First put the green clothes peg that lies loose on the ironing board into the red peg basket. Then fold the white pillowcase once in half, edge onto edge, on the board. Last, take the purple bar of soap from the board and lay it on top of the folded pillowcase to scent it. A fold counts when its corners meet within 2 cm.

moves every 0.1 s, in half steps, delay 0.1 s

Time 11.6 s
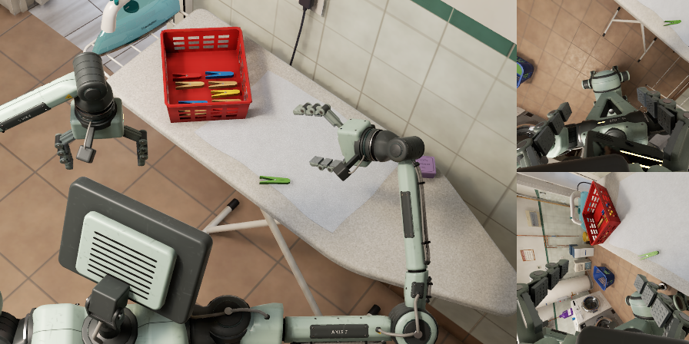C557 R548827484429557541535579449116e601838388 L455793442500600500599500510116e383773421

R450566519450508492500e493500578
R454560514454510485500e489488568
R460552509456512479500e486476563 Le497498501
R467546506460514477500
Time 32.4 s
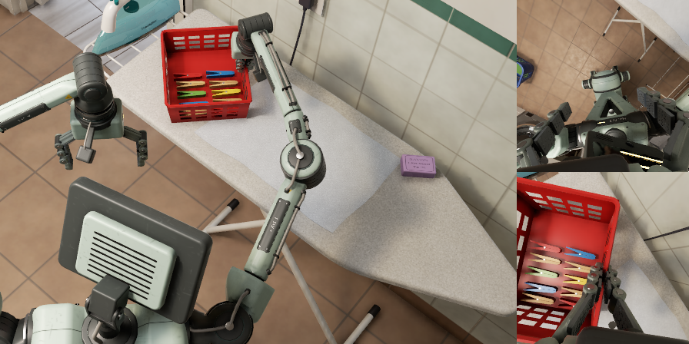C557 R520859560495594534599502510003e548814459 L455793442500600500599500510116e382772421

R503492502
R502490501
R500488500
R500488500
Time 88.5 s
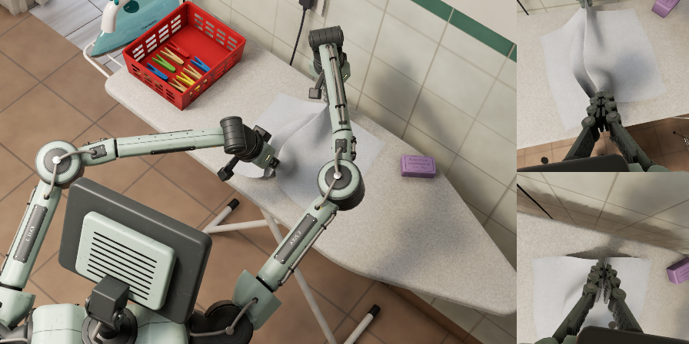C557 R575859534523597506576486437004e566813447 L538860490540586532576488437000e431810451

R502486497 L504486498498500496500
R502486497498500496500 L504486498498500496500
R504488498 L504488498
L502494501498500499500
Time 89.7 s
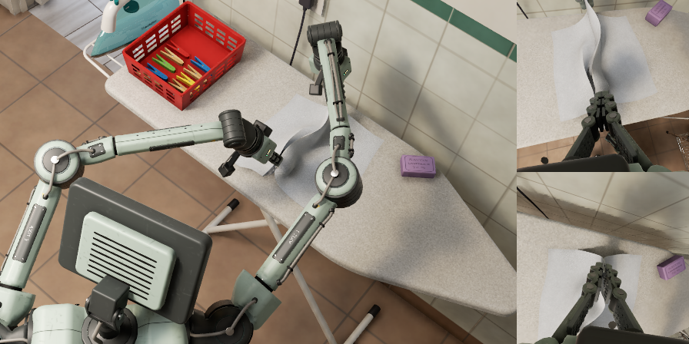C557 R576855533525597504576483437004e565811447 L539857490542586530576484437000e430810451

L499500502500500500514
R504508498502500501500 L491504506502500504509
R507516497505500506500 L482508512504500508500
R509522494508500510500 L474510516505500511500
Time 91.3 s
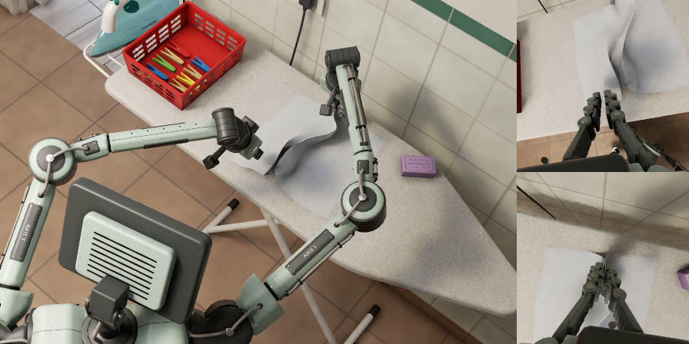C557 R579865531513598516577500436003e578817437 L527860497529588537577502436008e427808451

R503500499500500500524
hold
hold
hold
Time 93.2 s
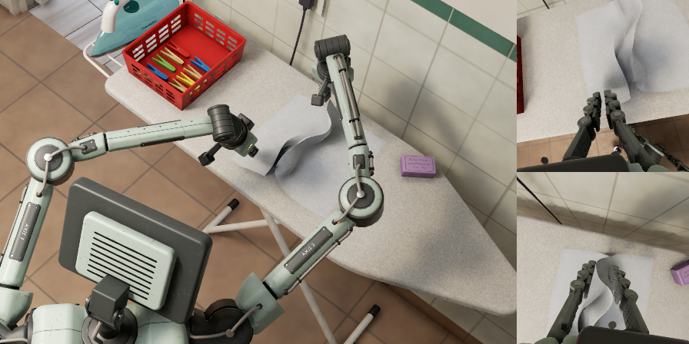C557 R571855534518596522577500436030e575812438 L523863501528589536577502436008e425810452

R439498528507500493500 L488506511
R446502526508500496500 L489508512
R454514521508500496500 L490508510499500502500
R464526517506500495500 L492506509
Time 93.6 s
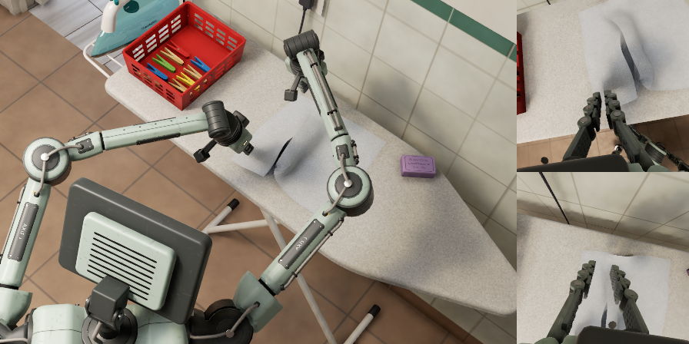C557 R559855540523593527577500436030e570811443 L521864503527590535577502436008e424811453

R470532516506500495500 L492506509
R476532513507500497500 L493504507
R487520508 L495502504
R499506502
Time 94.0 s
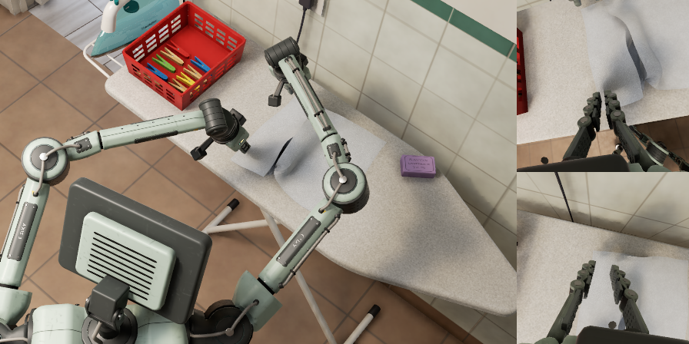C557 R554862542526592531577500436030e569812444 L519865505527590535577502436008e423812453

hold
hold
R501508503501500498479 L502504501
R501516506e499498502 L502510501
R500522507501500498500 L501516503
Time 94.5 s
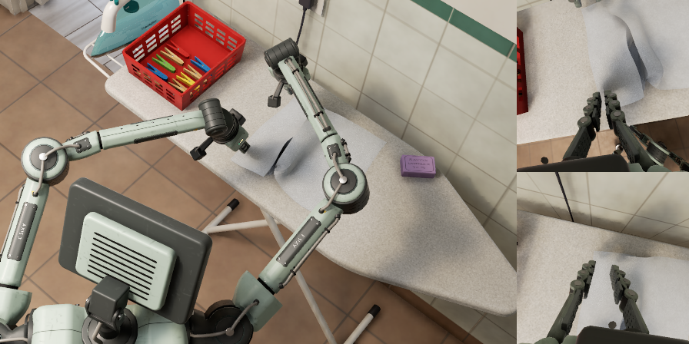C557 R554863543526591531577500436030e569813445 L519866505527590535577502436008e423812453

R500522507 L502518504
R499524509501500498500 L503518502
R500524510504500498500 L503518502
R500522507 L502516504
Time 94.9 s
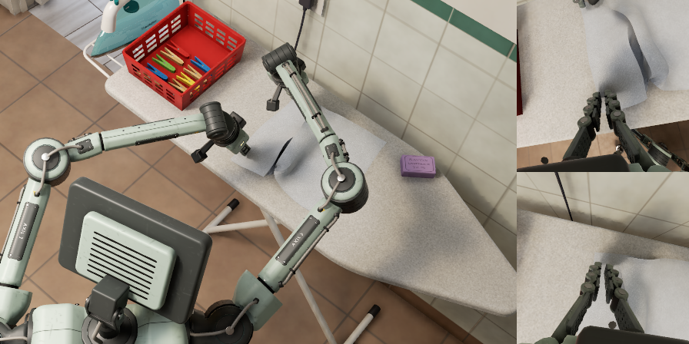C557 R554868545527591532577500436008e569814446 L520870505527590535577502436008e424814454

R501516506 L502512504
R499510504
hold
hold
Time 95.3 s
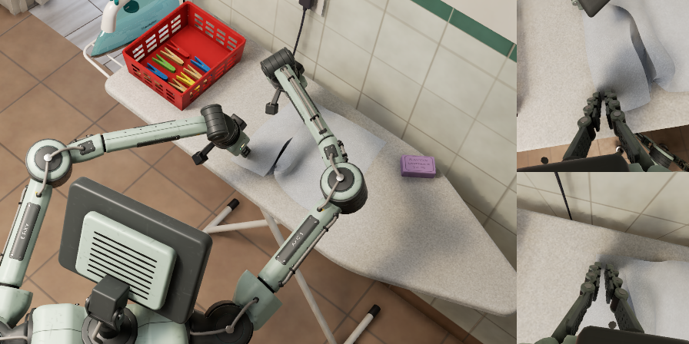C557 R554871546527590533577500436008e568815446 L520872506527590535577502436008e424815454

hold
L500502500
R500502500 L500504500
R501504498 L500504500
R501506498 L500506500
R502506501
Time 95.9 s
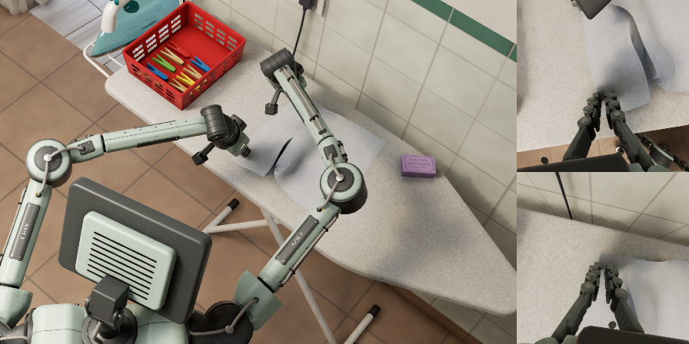C557 R554872546527590533577500436008e569816446 L520872506527590535577502436008e424815454

R501506503
R499504502
R500504500
R500506500
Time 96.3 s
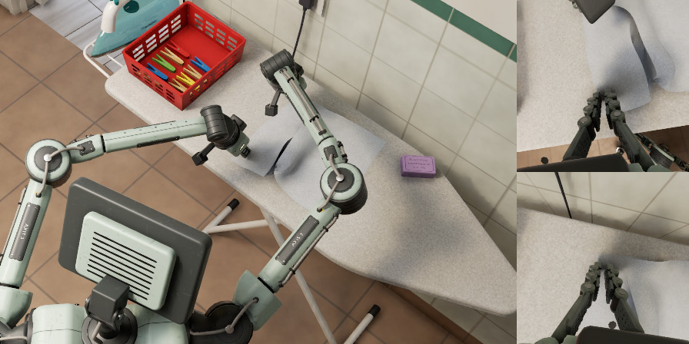C557 R554872546527590534577500436008e569816446 L520872506527589535577502436008e424815454

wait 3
R499506502 L499506502
R494506505 L495506504
R489506509 L490506508
R488506511 L485506511
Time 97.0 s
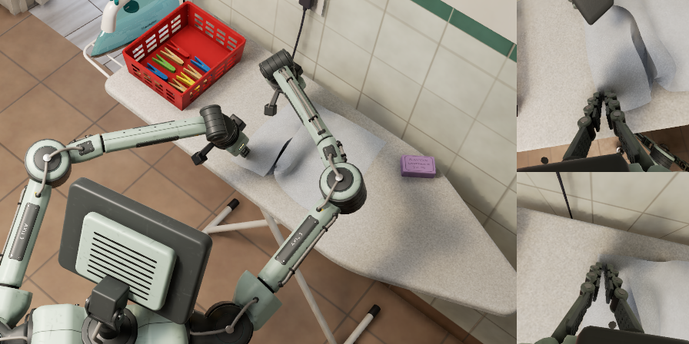C557 R553872547527590534577500436008e568816447 L519872507527589535577502436007e423815455

R485506511 L484506513
R484506513 L484504513
R483506515 L483504515
R481506516 L481506516
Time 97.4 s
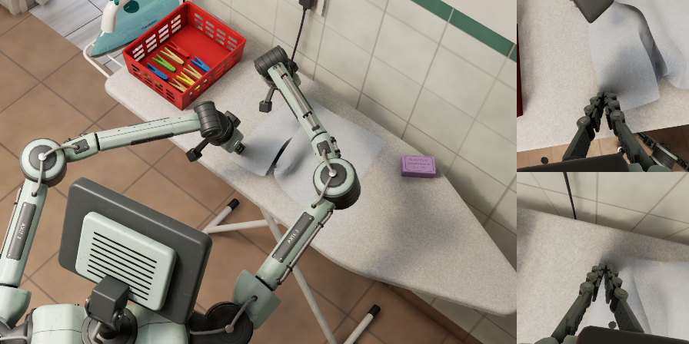C557 R549873549528590533577500436007e564816450 L516872509527590535577502436007e421816455

R481506516 L480506518
R479506517 L478506521
R478508518 L477506523
R478508518 L475506522
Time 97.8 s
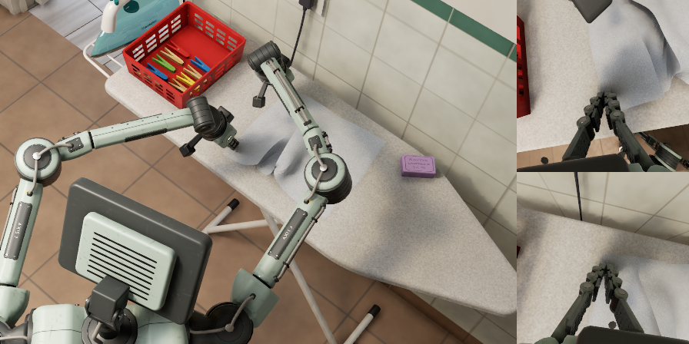C557 R546873553528590533577500436008e560816453 L512872512528590535577501436007e418817456

R476508520500498500497 L475506522
R476508520 L475506522
R476508520500500500500 L476506520
R476508520 L476506520
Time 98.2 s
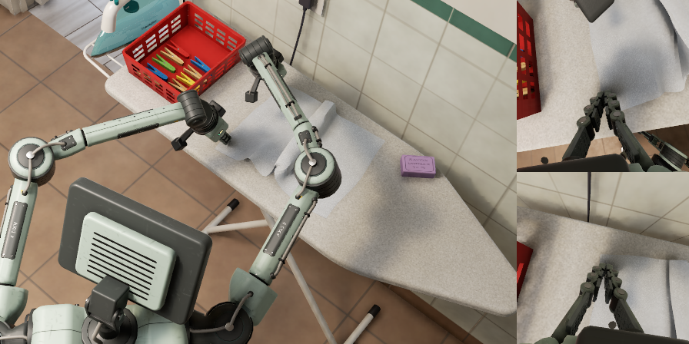C557 R541873556528590533577500436001e555817457 L507872516528590535577501436007e414817457

R478508518500500500507 L478506521
R478508518 L478506521
R478508518 L478506521
R478508518 L479506520
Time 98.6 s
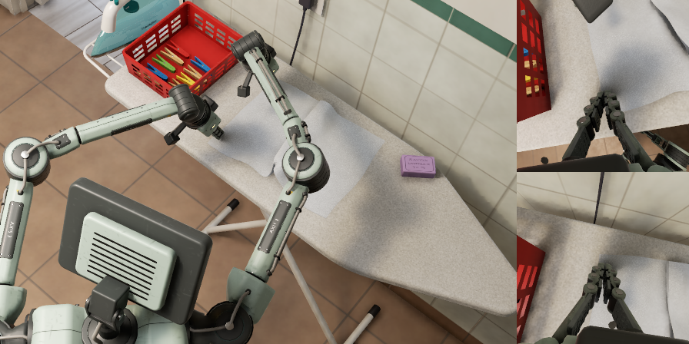C557 R537873560528590533577500436002e549818460 L503872520528590535577501436007e412818457

R480508515 L479506520
R481508516 L479506520
R483508515 L481506516
R484508513 L483506515
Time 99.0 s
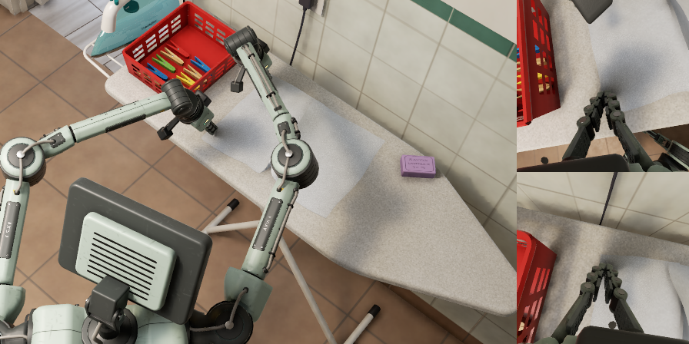C557 R533873563528590533577500436006e544819463 L499872523528590535577501436007e410819457

R485508511 L484506516
R485508511 L485506514
R489508509 L488506511
hold
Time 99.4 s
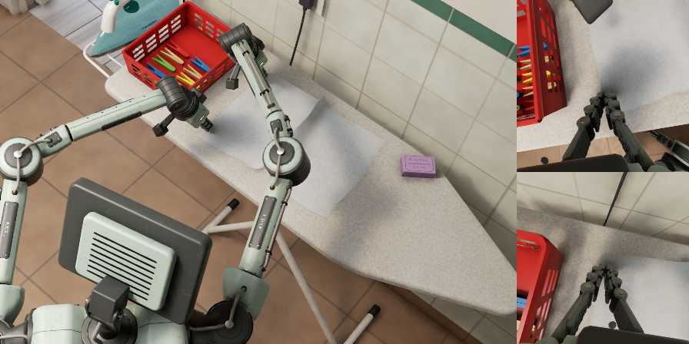C557 R531873565528590533577500436006e540820464 L497872525528590535577501436007e408819457

hold
hold
hold
R502482497
R503460492499498502500
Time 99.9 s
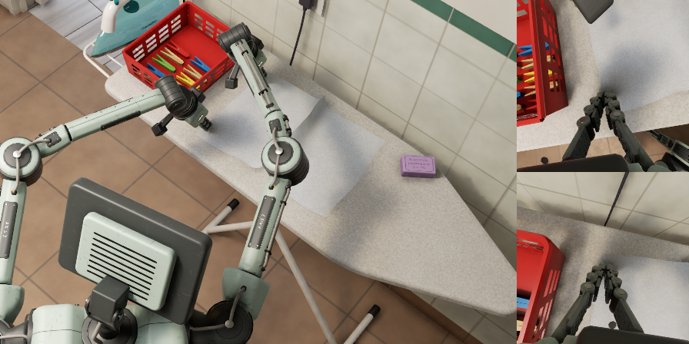C557 R531871565528590533577500436007e541819464 L497873525528590535577501436007e408819457

R506452485498498503500
R510458478495500504500
R519466472495500504500
R526472467495500504500
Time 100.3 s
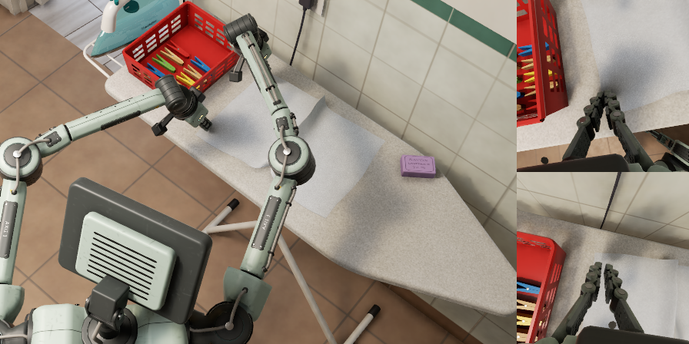C557 R533861560525591531577500437007e545815461 L497873525528590535577501436007e408819457

R537474457494500505500
R545474449492500504500e553480466
R554474443492500504500
R559478436491500506500
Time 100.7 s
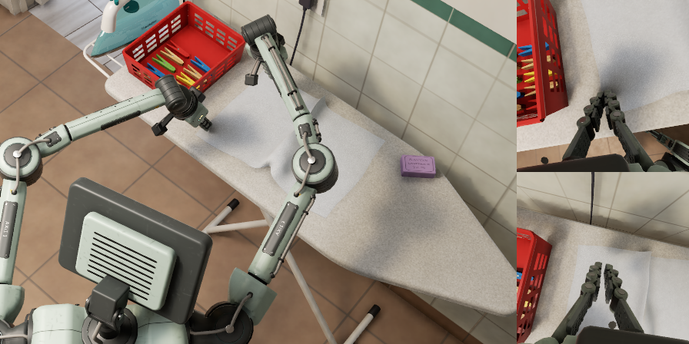C557 R543855549522593528577500437007e558811453 L497873525528590535577501436007e408819457

R562482431491500506500
R565486431491500506500
R563490429491500506500e559502446
R559494432491500506500
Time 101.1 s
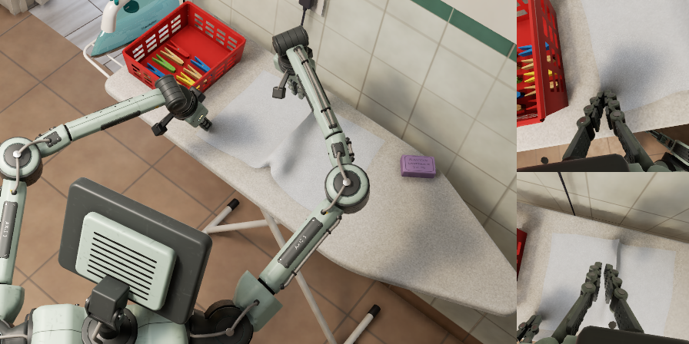C557 R557852533518596523578501437007e573811440 L497873525528590535577501436007e408819457

R553500434491502506500
R549506436490502508500
R546510440488500506500
R545512441488500506500e534516458
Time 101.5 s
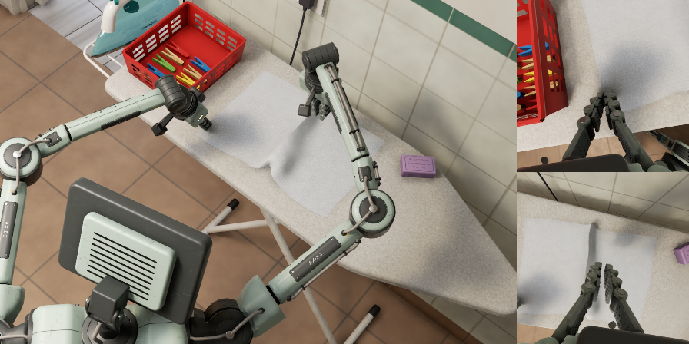C557 R568852518513598517577501437007e583816430 L497873525528590535577501436007e408819457

R541516441491500506500
R539520444491500506500
R536522447491500506500
R533522452491500506500
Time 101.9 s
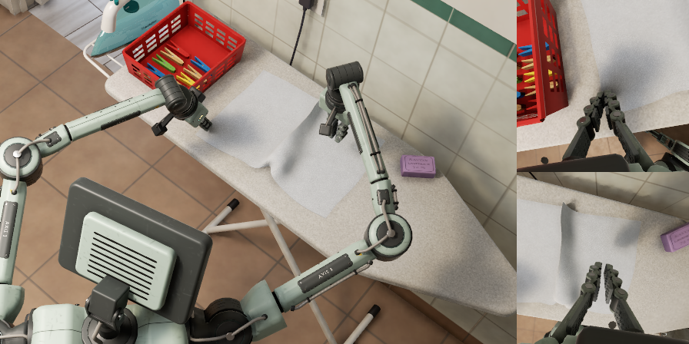C557 R576856505508599511578501437007e590821420 L497873525528590535577501436007e408819457

R529522454492500504500
R524520461493500503500
R516514477496500502500
hold
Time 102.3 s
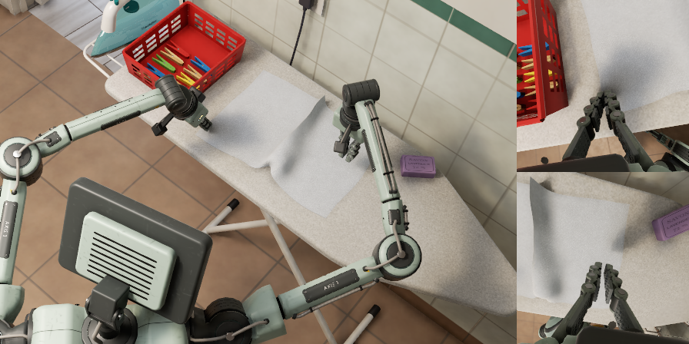C557 R582860497505600507578500437007e594826414 L497873525527590535577501436007e408819457

hold
R499500502
R498502499
R497510493
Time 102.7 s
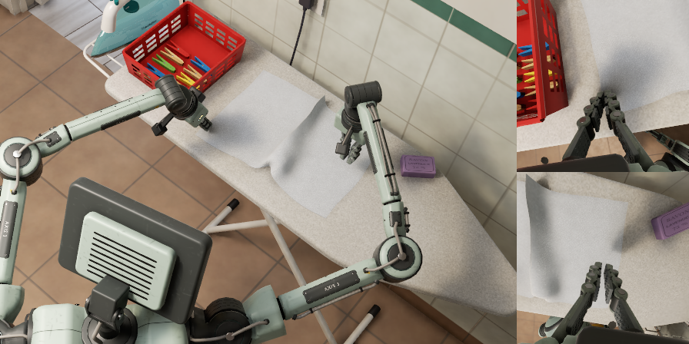C557 R582860497505600507578500437007e594826414 L497873525528590535577501436007e408819457

R497520486497500501500
R496528481
R494532477498502503500
R493532475
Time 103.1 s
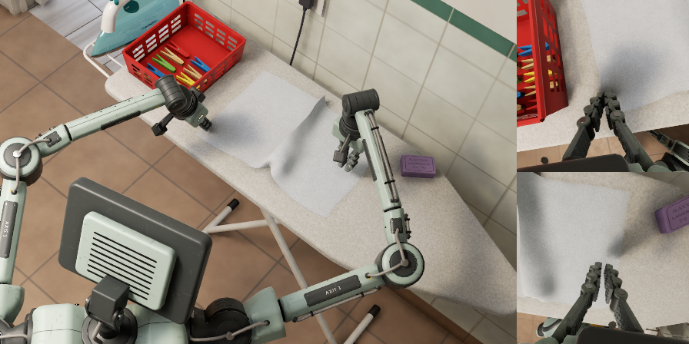C557 R581866493504600506577500437007e596830410 L497873525528590535577501436007e408819457

R494532477498500503500
R495528479
R497524483497500501500
R500514490
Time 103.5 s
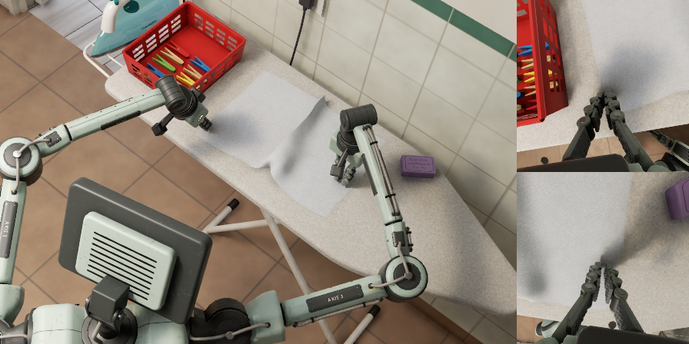C557 R579872488503600504577500436007e598834406 L497873525528590535577501436007e408819457

R499506497
hold
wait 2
R499502502
R499504502
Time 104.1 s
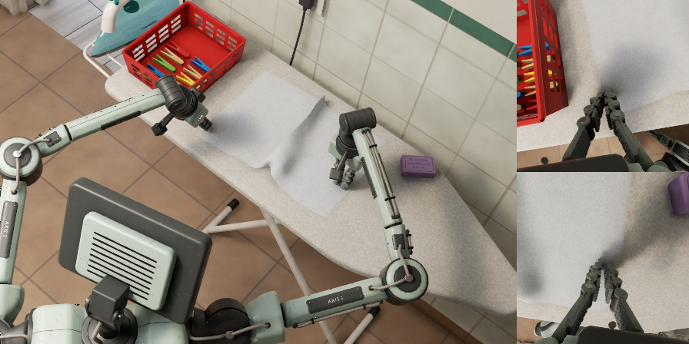C557 R579872487503600504577500436007e598834406 L497873525528590535577501436007e408819457

R500504500
R502504501
R502506501
hold
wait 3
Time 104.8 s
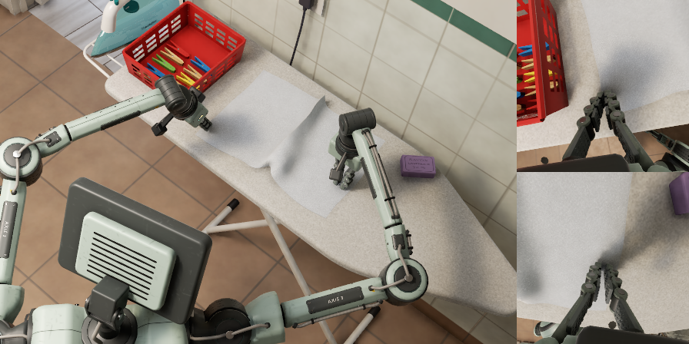C557 R579873487503600504577500436007e598834405 L497873525528590535577501436007e408819457

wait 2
R504504498
R507504493
R511506488
R512506486
R515504486
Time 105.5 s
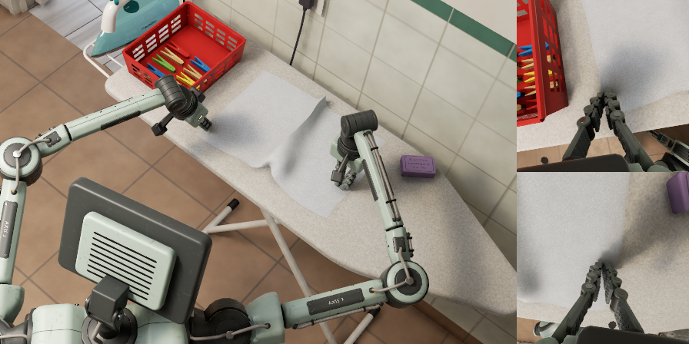C557 R581873486503600504577500436007e598835403 L497873525528590535577501436007e408819457

R515504486
R513506485
R512506486
R514506487
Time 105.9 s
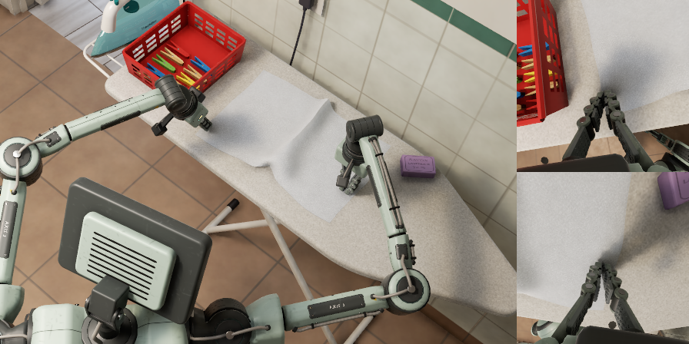C557 R583873483503600505577501436007e599837400 L497873525528590535577501436007e408819457

R515506486
R513506485
R513506485
R511506488
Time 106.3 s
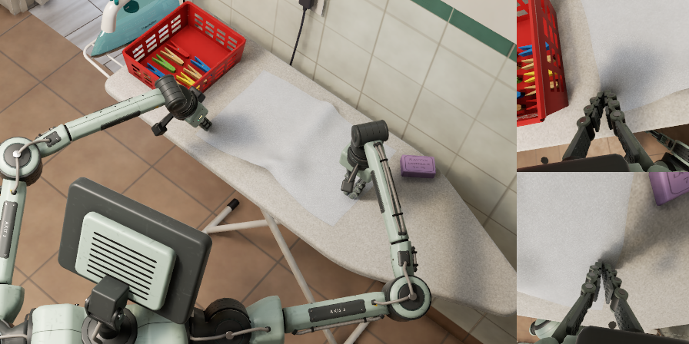C557 R586873480503600505577501436007e600839398 L497873525528590535577501436007e408819457

hold
R504506498
hold
hold
R503494499 L498494503
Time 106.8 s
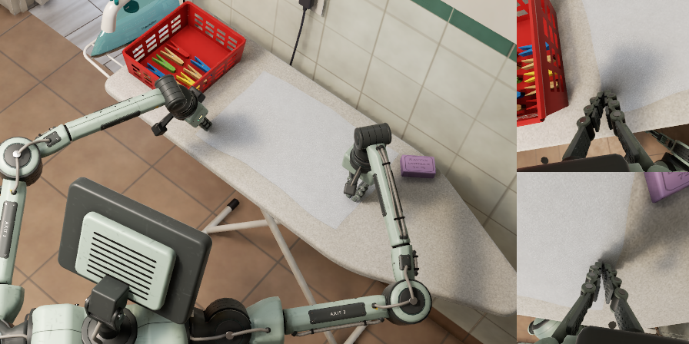C557 R586873479503600504577501436007e600840397 L497873525528590535577501436007e408819457

R503480499 L498482503
R500468500 L502470501
R500466500 L501466498
R500480500 L500478500
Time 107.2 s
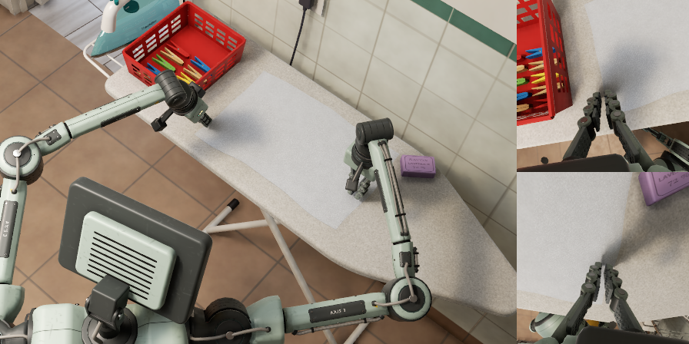C557 R587867479503600504577500436007e599838399 L497867525527590535577502436008e409817457

hold
hold
hold
R498492520501500498540 L512492486500500500540
R495482543502500497540 L525482474501500498540
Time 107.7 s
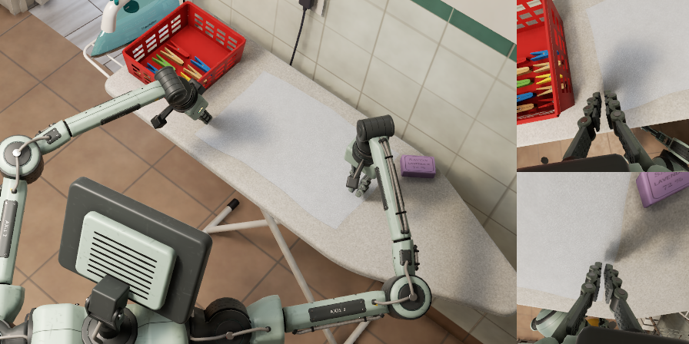C557 R587866479503600504577500436007e599837401 L497866525527590535577502436008e410816456

R494476551504500498540 L534476468502500497540
R493474556504500498540 L537474467502500497540
R492476560505500496540 L541476462502500497540
R491478566506500495540 L543480459502500497540
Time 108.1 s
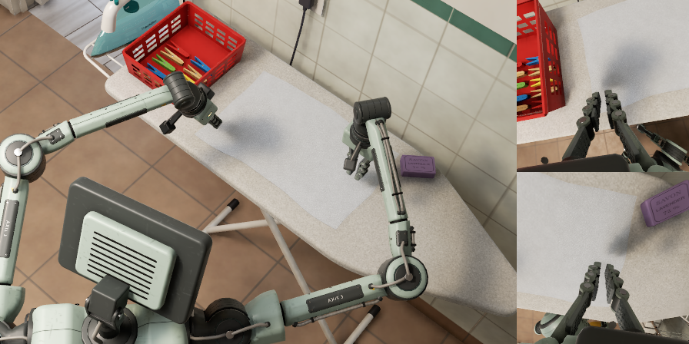C557 R585861491505600506577500436025e596830411 L505861518529588536577501436024e412812455

R488482570506500495540e474464548 L547486457502500497540
R487490571506500495540 L548492458503500495540
R483494571506500495540 L550496459503500495540
R478498570505500496529 L550498459503500495540
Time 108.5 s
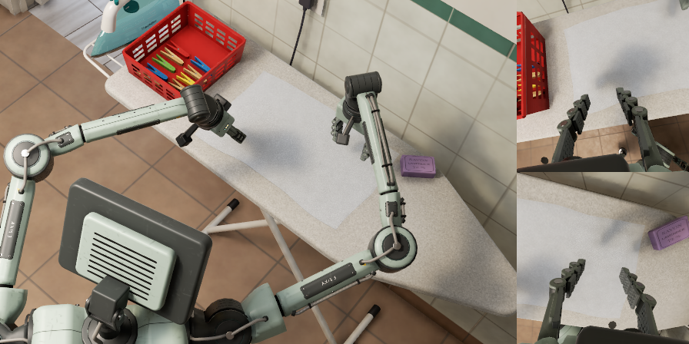C557 R583858507509599509577499436082e589823423 L515858508532587539577500436067e417809453

R472500568507500497500 L551502458502500497530
R468502563507500497500 L549502461504500498500
R466502559505500496500e466482542 L546502461504500498500
R467500555505500496500 L544502465502500497500
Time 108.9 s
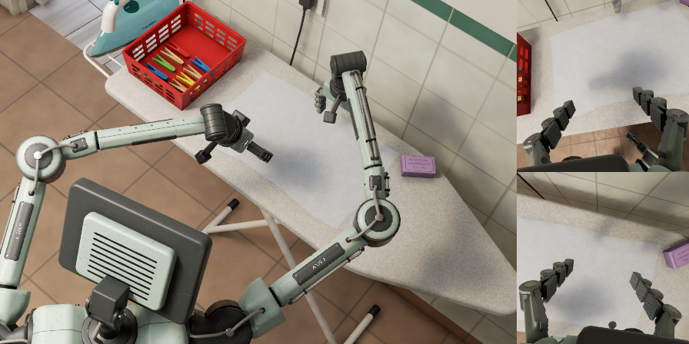C557 R576858522511599512577500436104e581819434 L526858499533585541577501437104e424807451

R469500549505500496500 L540502470502500497500
R473502542 L534504472
R483502525 L520504485501502498500
R494500505503498499500 L506500495
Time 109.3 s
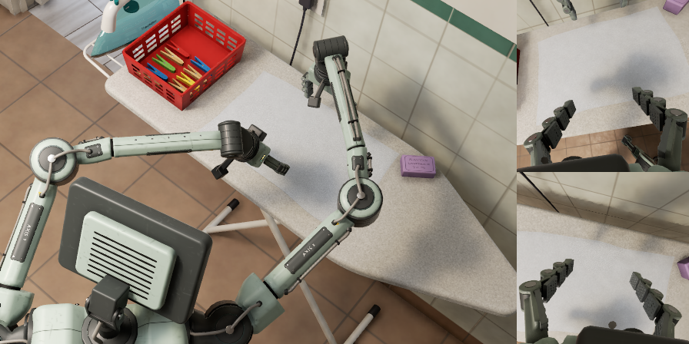C557 R570858532513598514577499436104e574817441 L534859492534584542577500437104e430807450

hold
L500500500
R501502503
R501512503 L502510504
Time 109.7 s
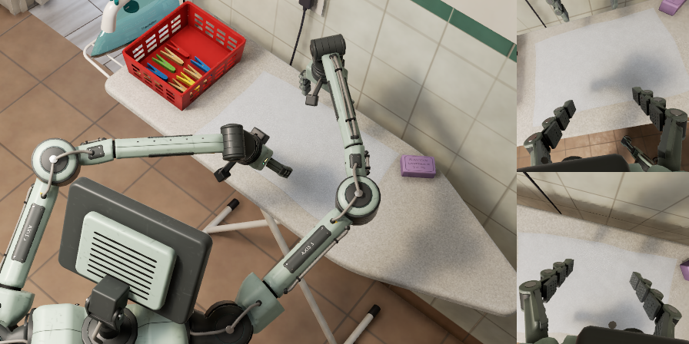C557 R570858532513598515577500437104e575817441 L535859492535583542577500436104e429807450

R502522504 L505518506
R504528505500502500500 L510524507
R503530507 L512528508
R503532507 L510530507
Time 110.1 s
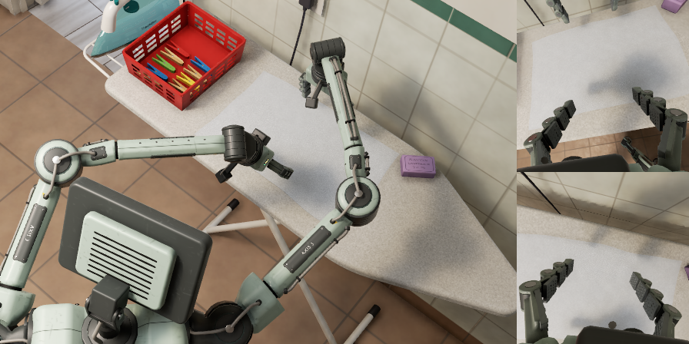C557 R570863533513598515577500436104e575820441 L536863493535583542577500436104e432810450

R503532507 L510530507501498498500
R503532507e503506499 L512528508
R503532507503500499500 L512528508
R503528507 L508526506
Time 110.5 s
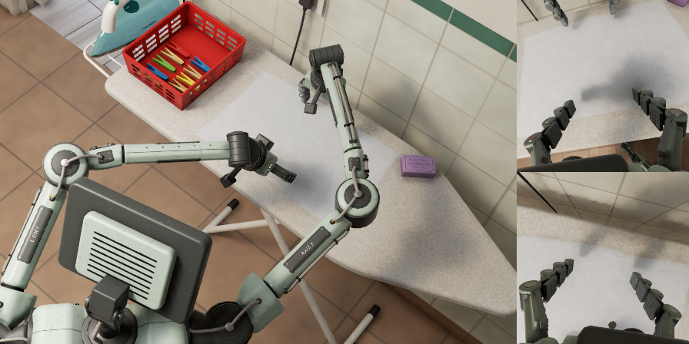C557 R571870535513598516577500436104e576822441 L539869495535583543578500437104e434813451

R502524504 L507522505
R501512503
L502502501
hold
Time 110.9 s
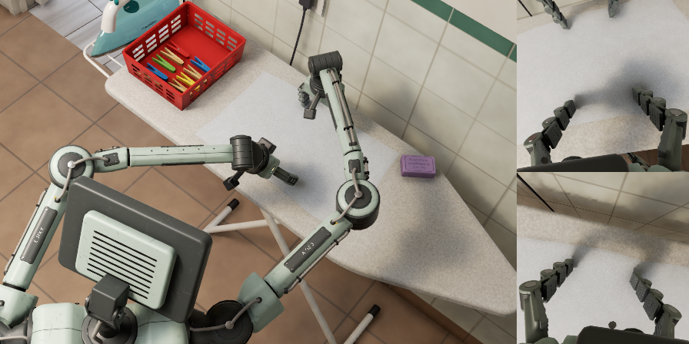C557 R571874535513598516577500436104e576823442 L540873496535583543578500437104e435815451

hold
R500502500
L500502500
R502504501 L502504501
R502506501 L502504501
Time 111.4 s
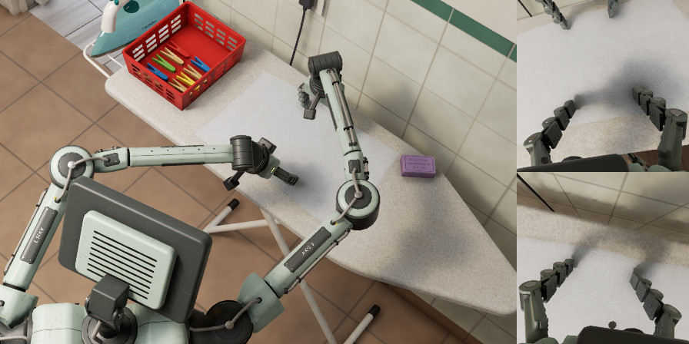C557 R571874536513598516577500436104e576823442 L540874496535583543578500437104e436815451

R502508501 L501504503
R500506500 L501504503
R502506501 L502504501
R502506501 L503504502
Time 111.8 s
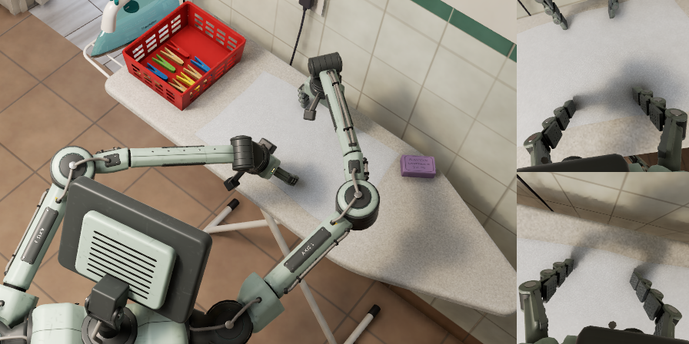C557 R571875536513598516577500436104e576824442 L540874497535583543578500437104e436816451

L502504504
R502506501 L502504504
L501504503
L501506503
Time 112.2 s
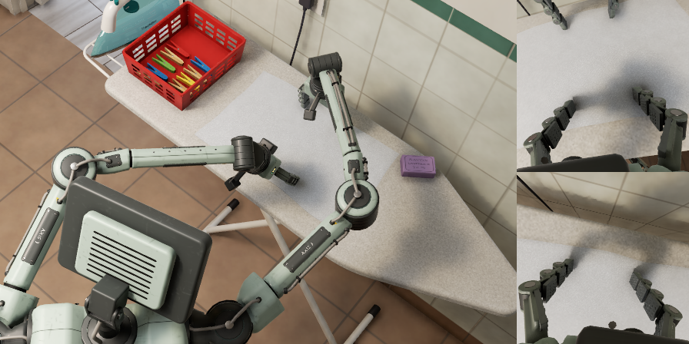C557 R571876536514598516577500436104e576824442 L541875497535583543578500437104e436816451

L502506504
R502508501
hold
hold
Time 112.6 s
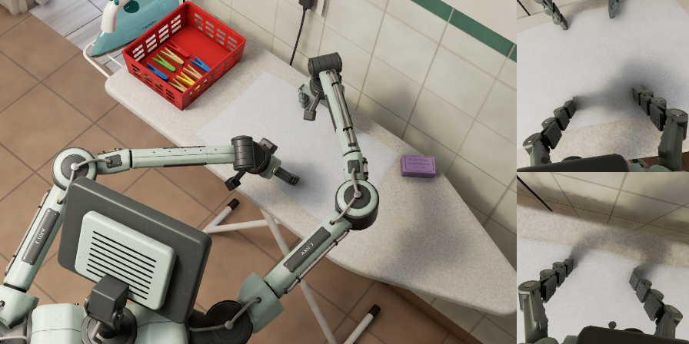C557 R572876536514598516577500436104e576824442 L541875497535583543578500437105e437816451

hold
R499506502501500503490 L502506501500500500490
R499508502501500503490 L502506501500500500490
R501508503502500501489 L502506501500500500490
hold
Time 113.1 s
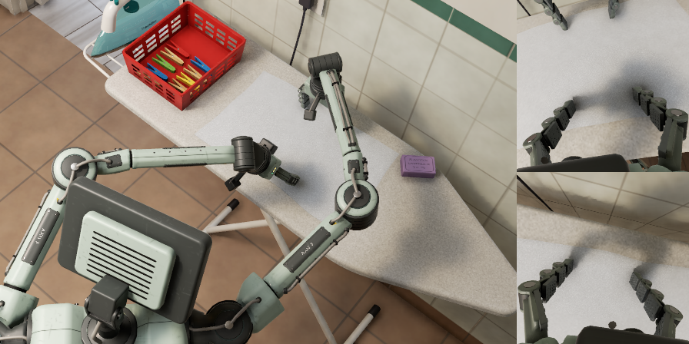C557 R571876536514598516577500436105e576824442 L541875497535583544578500437105e437816451

R502502501500500500500 L502502501
L501504503500500500490
hold
hold
